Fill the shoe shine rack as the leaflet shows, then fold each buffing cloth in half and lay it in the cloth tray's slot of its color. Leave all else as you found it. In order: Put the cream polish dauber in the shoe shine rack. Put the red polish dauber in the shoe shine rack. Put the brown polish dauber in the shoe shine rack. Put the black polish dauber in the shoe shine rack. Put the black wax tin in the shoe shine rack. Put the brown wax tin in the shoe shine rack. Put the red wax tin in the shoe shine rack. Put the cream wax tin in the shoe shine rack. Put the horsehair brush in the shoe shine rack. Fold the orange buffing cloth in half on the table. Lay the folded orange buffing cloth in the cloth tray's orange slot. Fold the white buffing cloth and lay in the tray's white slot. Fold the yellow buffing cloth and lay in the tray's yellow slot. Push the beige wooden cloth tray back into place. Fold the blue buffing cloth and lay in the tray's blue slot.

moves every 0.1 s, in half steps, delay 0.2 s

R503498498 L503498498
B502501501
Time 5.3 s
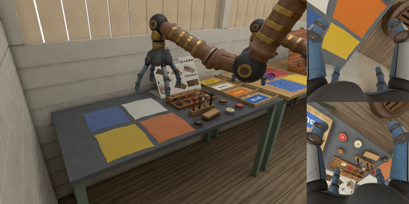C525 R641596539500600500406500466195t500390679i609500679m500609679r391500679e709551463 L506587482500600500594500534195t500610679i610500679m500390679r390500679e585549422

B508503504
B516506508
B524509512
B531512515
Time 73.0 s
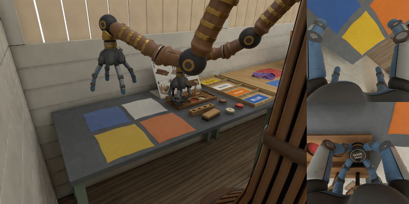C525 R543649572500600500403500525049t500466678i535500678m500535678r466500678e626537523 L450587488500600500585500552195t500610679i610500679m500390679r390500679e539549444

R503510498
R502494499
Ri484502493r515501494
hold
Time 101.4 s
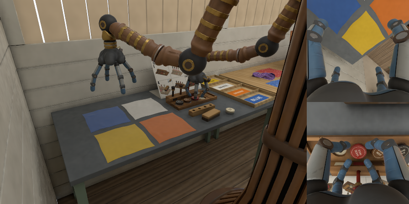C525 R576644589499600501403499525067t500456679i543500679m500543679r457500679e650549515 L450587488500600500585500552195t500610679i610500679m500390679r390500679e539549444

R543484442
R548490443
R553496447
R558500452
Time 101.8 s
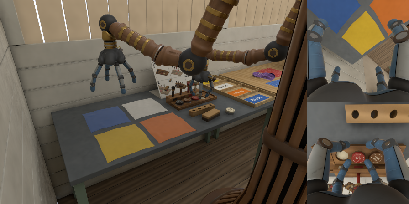C525 R584640577499600501403499525068t500456679i544500679m500544679r456500679e660553503 L450587488500600500585500552195t500610679i610500679m500390679r390500679e539549444

R561502454
R562504456
R561502454
R560500455
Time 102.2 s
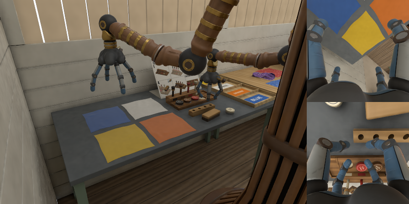C525 R596640567499600501403499525068t500456679i544500679m500544679r456500679e671556490 L450587488500600500585500552195t500610679i610500679m500390679r390500679e539549444

R561498457
R562498456
R561500454
R561502454
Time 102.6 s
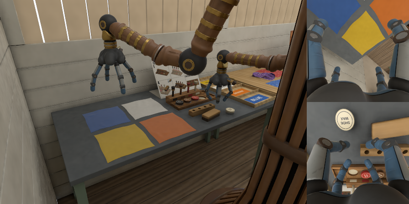C525 R609639557499600501403499525068t500456679i544500679m500544679r456500679e681556478 L450587488500600500585500552195t500610679i610500679m500390679r390500679e539549444

R560508455
R548530464
R535550476
R519554489
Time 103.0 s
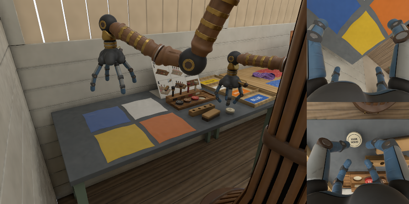C525 R622641547499600501403499525068t500456679i544500679m500544679r456500679e689554467 L450587488500600500585500552195t500610679i610500679m500390679r390500679e539548444

R506546499
R502532499
R501520497
R501510497
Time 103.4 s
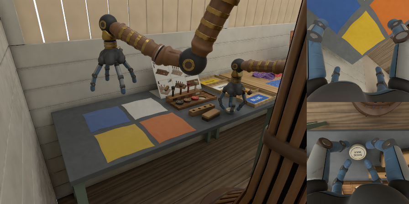C525 R625652545500600500403499525068t500456679i544500679m500544679r456500679e689554467 L450587488500600500585500552195t500610679i610500679m500390679r390500679e539548444

R503502498
hold
hold
hold
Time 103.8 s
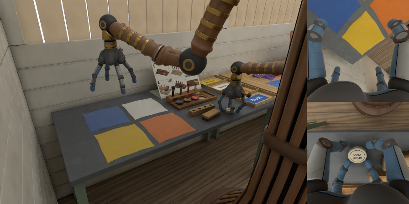C525 R625654545499600501403499525068t500456679i544500679m500544679r456500679e689554467 L450587488500600500585500552195t500610679i610500679m500390679r390500679e539548444

Rt500506500i494500500m500496500r505500500
hold
Rt500506500i494500500m500496500r505500500
Rt500506500i494500500m500496501r506500500
Rt500506500i494500500m500496501r506500500
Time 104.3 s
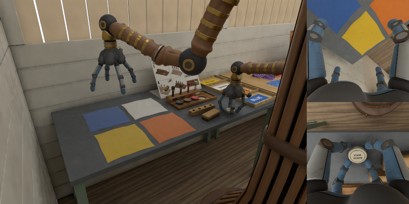C525 R625654545499600501403499525060t500461679i539500679m500541679r460500679e689554467 L450587488500600500585500552195t500610679i610500679m500390679r390500679e539548444

Rt500506500i494500500m500495500r501500500
Rt500501499i499500499m500493499
Rt500503498i494500497m500494497r506500497
Rt500507496i489500495m500489495r513500495
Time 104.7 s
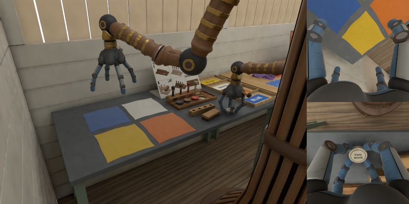C525 R625654545499600501403499525050t500466679i534500679m500536679r464500679e689554467 L450587488500600500585500552195t500610679i610500679m500390679r390500679e539548444

Rt500512495i484500493m500485493r518500493
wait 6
R502490499
R502478499
R502464499
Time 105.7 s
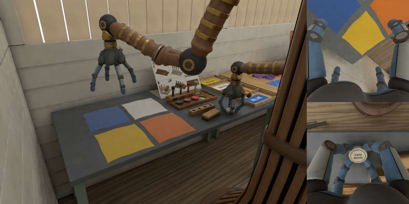C525 R625653545499600501403499525049t500467678i533500679m500536679r465500679e689554467 L450587488500600500585500552195t500610679i610500679m500390679r390500679e539548444

R501454502
R495448512
R489450525
R477468540
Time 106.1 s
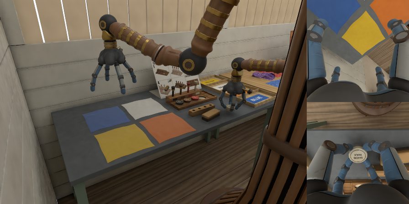C525 R625645545499600501403499525049t500467678i533500679m500536679r465500679e690553466 L450587488500600500585500552195t500610679i610500679m500390679r390500679e539548444

R469486552
R464496554
R464498554
R465498552
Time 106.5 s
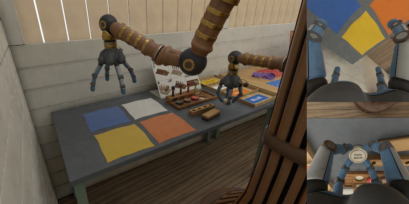C525 R618640557499600501403499525049t500467678i533500679m500536679r465500679e683555475 L450587488500600500585500552195t500610679i610500679m500390679r390500679e539548444

R466498554
R466496554i484499494r516499494
R468496554
R468498554
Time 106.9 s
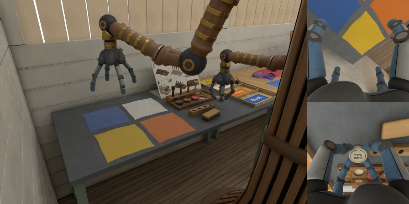C525 R610640567500600500403500525049t500467678i533500679m500536679r465500679e674556487 L450587488500600500585500552195t500610679i610500679m500390679r390500679e539549444

R468498554
R468498554
R468500554
R467502555
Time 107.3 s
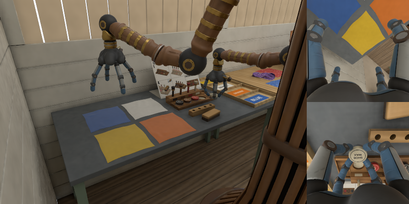C525 R603640579500600500403500525049t500467679i533500679m500536679r465500679e666555499 L450587488500600500585500552195t500610679i610500679m500390679r390500679e539549444

R467506555
R468508554
R473512550
R478516538
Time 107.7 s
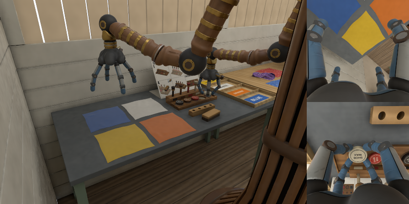C525 R594642593500600500403500525049t500467679i533500679m500536679r465500679e657551512 L450587488500600500585500552195t500610679i610500679m500390679r390500679e539549444

R486520524
R496518509
R501514502
hold
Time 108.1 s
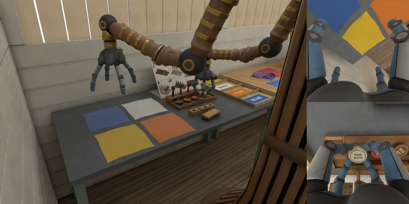C525 R590646599500600500403500525049t500467679i533500679m500536679r465500679e651548519 L450587488500600500585500552195t500610679i610500679m500390679r390500679e539549444

R503500498
hold
hold
hold
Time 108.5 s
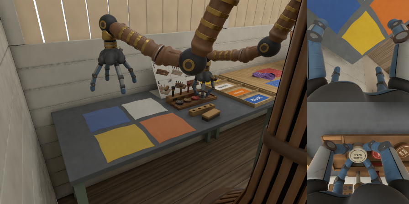C525 R590647599499600501403499525049t500467679i533500679m500536679r465500679e652548519 L450587488500600500585500552195t500610679i610500679m500390679r390500679e539549444

hold
R503500498
R503502496
R503504496
R501504497
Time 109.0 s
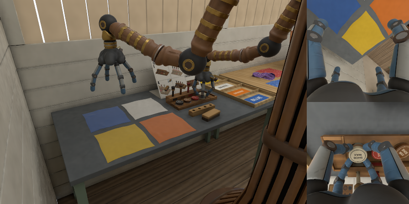C525 R590648599499600501403499525049t500467679i533500679m500536679r465500679e652548519 L450587488500600500585500552195t500610679i610500679m500390679r390500679e539549444

R502504499
R502506499
R503506498
R503506498
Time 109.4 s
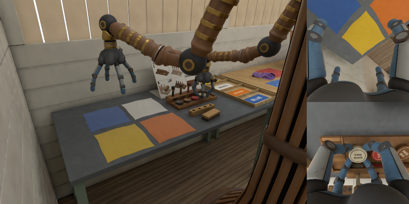C525 R590649599499600501403499525049t500467679i533500679m500536679r465500679e651548519 L450587488500600500585500552195t500610679i610500679m500390679r390500679e539549444

R502506499
R502506499
R502504499
R503502498
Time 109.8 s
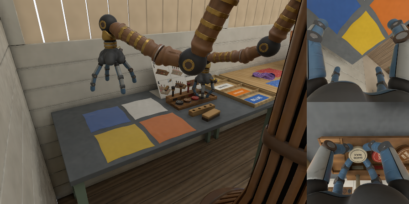C525 R590651599499600500403499525049t500467679i533500679m500536679r465500679e651548519 L450587488500600500585500552195t500610679i610500679m500390679r390500679e539549444

R503502498
Ri484498493r516498494
R502498499
hold
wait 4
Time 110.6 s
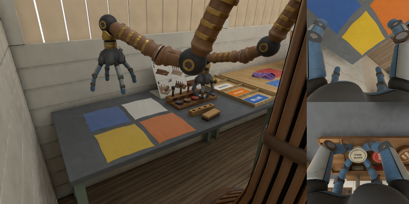C525 R590651599500600501403499525049t500467679i533500679m500536679r465500679e651548519 L450587488500600500585500552195t500610679i610500679m500390679r390500679e539549444

R503498498t500509497i487499495m500489496r513499495
R505498497t500503499i495500498m500496499r505500498
R505496497t500499500i501500500m500501500r499500500
R504492495m500501500r499500500
R503486496t500498500i502499500m500501500r499500500
R503482498t500498500i502500500m500502500r498500500
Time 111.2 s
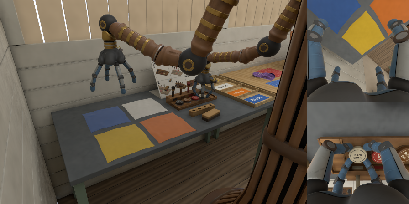C525 R590650598499600501403499525052t500466679i534500679m499538679r462500679e651548519 L450587488500600500585500552195t500610679i610500679m500390679r390500679e539549444

R503486498t500497500i503500500m500503500r497500500
Rt500497500i503500500
Ri503500500m500500499r500500499
R501498502t500498500
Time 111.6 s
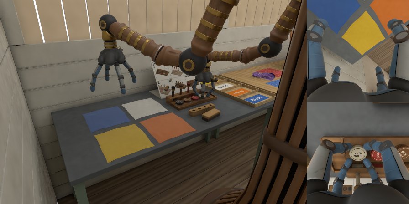C525 R590648598499600501403499525058t500463679i537500679m499540679r460500679e652549518 L450587488500600500585500552195t500610679i610500679m500390679r390500679e539549444

hold
Rm501500500
R503494498t500497500i503500500m501503501r497500501
R503484498
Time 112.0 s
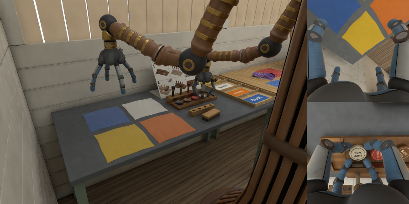C525 R590648598499600501403499525059t500461679i539500679m500539678r461500678e652548518 L450587488500600500585500552195t500610679i610500679m500390679r390500679e539549444

R509476491t500498500r498500500
R518470474m500501500
R527474458
R532478443
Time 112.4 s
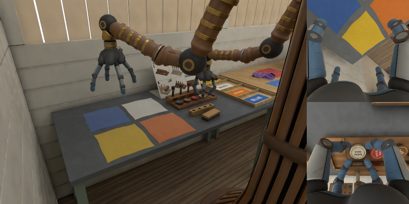C525 R592643596499600501403499525064t500458679i542500679m500542679r459500679e655550514 L450587488500600500585500552195t500610679i610500679m500390679r390500679e539549444

R531482432500502500500
R522486428500506500500
R511492425499514498500
R500496427497520499500
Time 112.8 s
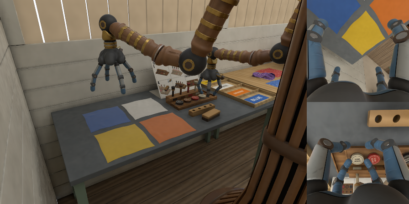C525 R598639582499600501404499527064t500458679i542500679m500542679r459500679e664554501 L450587488500600500585500552195t500610679i610500679m500390679r390500679e539549444

R493500426497524499500
R488500424500526500500
R488500424500526500500
R488498424498526501500
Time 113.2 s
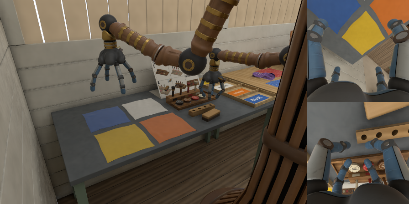C525 R595639564500600501411499546064t500458679i542500679m500542679r459500679e670556492 L450587488500600500585500552195t500610679i610500679m500390679r390500679e539549444

R488498424498526501500
R486498425498526501500
R488504424498526501500
R488508429500526500500
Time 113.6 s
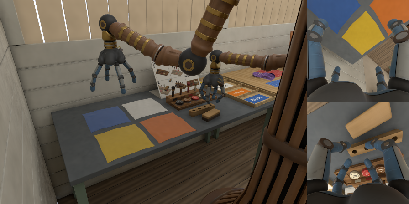C525 R592638547500600501423499563064t500458679i542500679m500542679r459500679e674556485 L450587488500600500585500552195t500610679i610500679m500390679r390500679e539549444

R491514434500522500500
R494520448498518501500
R502520462498514501500
R501514474500510500500
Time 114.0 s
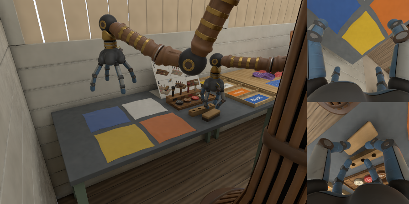C525 R590642534500600501434500575064t500458679i542500679m500542679r459500679e678556480 L450587488500600500585500552195t500610679i610500679m500390679r390500679e539549444

R501506486
hold
R503500498499500503500
hold
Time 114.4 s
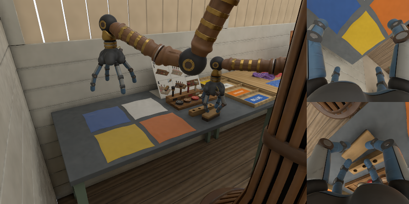C525 R590644531501600501436500577064t500458679i542500679m500542679r459500679e679556479 L450587488500600500585500552195t500610679i610500679m500390679r390500679e539548444

R504498500500500500500
R503498501i504500500r495500501
Ri507500502r493500502
Ri507500502r493500502
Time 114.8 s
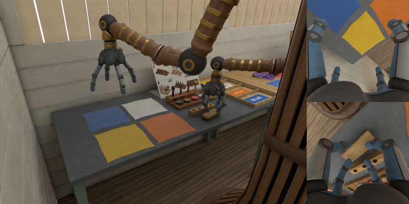C525 R590643531500600501437499577064t500458679i542500679m500542679r458500679e679556479 L450587488500600500585500552195t500610679i610500679m500390679r390500679e539549444

Ri507500502r493500502
Ri507500501r493500501
Ri506500501r493500501
Ri506500501r494500501
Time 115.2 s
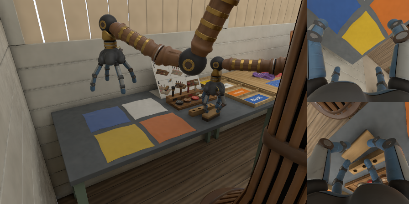C525 R590644532500600501436499577064t500458679i551500681m500542679r449500681e679556479 L450587488500600500585500552195t500610679i610500679m500390679r390500679e539549444

Ri505500501r494500501
Ri505500500r495500500
Ri504500500r495500500
Ri504500500r495500500
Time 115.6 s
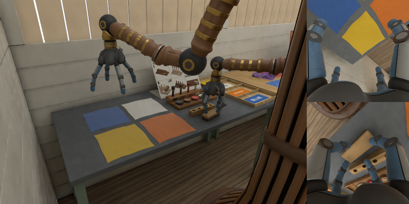C525 R590644532500600501436499577064t500458679i558500682m500542679r442500682e679556479 L450587488500600500585500552195t500610679i610500679m500390679r390500679e539549444

Ri504500500r495500500
Ri504500500r495500500
Ri504500500r495500500
Ri504500500r496500500
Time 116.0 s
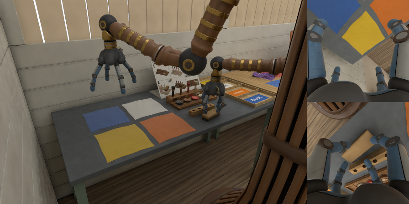C525 R590644532500600501436499577064t500458679i563500682m500542679r436500682e679556479 L450587488500600500585500552195t500610679i610500679m500390679r390500679e539549444

Ri504500500r496500500
Ri504500499r496500499
Ri504500499r496500499
Ri504500499r496500499
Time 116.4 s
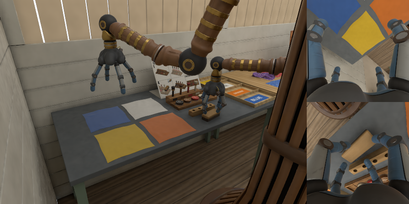C525 R590644532500600501436499577064t500458679i566500682m500542679r431500682e679556479 L450587488500600500585500552195t500610679i610500679m500390679r390500679e539549444

Ri505500500r495500500
Ri505500500r495500500
Ri505500499r495500499
Ri504500499r496500499
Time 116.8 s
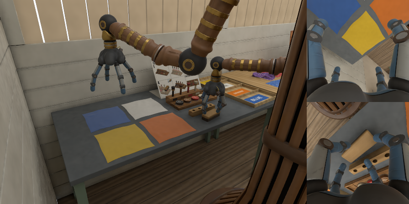C525 R590644532500600501436499577064t500458679i572500682m500542679r426500681e679556479 L450587488500600500585500552195t500610679i610500679m500390679r390500679e539549444

Ri504500499r496500499
Ri505500499r495500499
Ri505500499r495500499
R502500499i505500499r495500499
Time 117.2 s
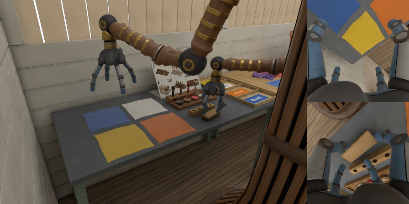C525 R590644532500600501436499577064t500458679i577500680m500542679r421500680e679556479 L450587488500600500585500552195t500610679i610500679m500390679r390500679e539549444

R501502497i505500499r496500499
R503504496i505500499
R503506498
R503508501
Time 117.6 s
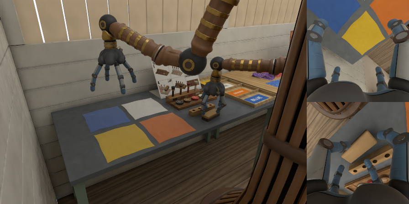C525 R590644531500600501436499577064t500458679i583500679m500542679r416500679e679556479 L450587488500600500585500552195t500610679i610500679m500390679r390500679e539549444

R501510502
R500510500
R502510499
R503510498
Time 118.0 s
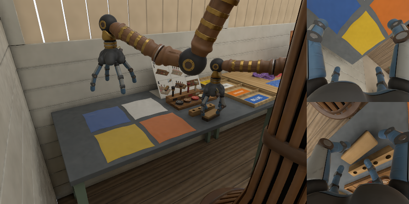C525 R590647531500600501436499577064t500458679i585500679m500542679r415500679e678556479 L450587488500600500585500552195t500610679i610500679m500390679r390500679e539549444

R503510498
R502510499
R503510501
R502510499
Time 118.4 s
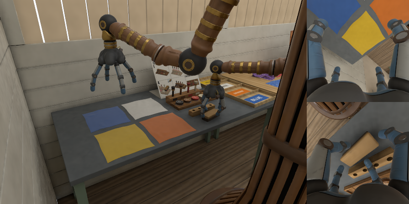C525 R590649531500600501436499577064t500458679i585500679m500542679r415500679e678556480 L450587488500600500585500552195t500610679i610500679m500390679r390500679e539549444

R502508499
R502508499
R502508499
hold
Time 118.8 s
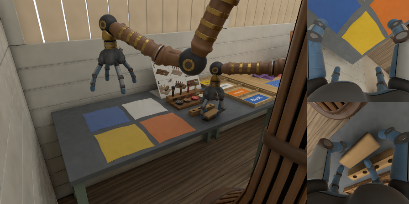C525 R590651531500600501436499577064t500458679i585500679m500542679r415500679e678556480 L450587488500600500585500552195t500610679i610500679m500390679r390500679e539549444

R503502498
R503500498
hold
hold
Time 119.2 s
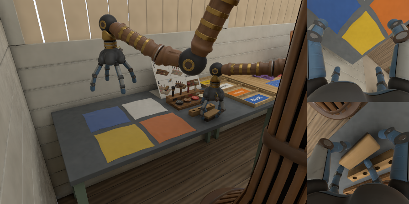C525 R590652531500600501436499577064t500458679i585500679m500542679r415500679e678556480 L450587488500600500585500552195t500610679i610500679m500390679r390500679e539549444

hold
Rt500504501i493500500m500497500r507500500
hold
Rt500504501i493500500r507500500
Rt500504501i493500500m500497501r507500500
Rt500504501i493500500r507500500
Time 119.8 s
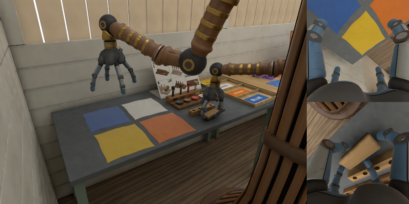C525 R590652531500600501436499577058t500462680i578500679m500539679r422500679e678556480 L450587488500600500585500552195t500610679i610500679m500390679r390500679e539549444

Rt500504501i493500500m500497501r507500500
Rt500505501i493500500m500497501r507500500
Rt500506500
Rt500507499m500497501
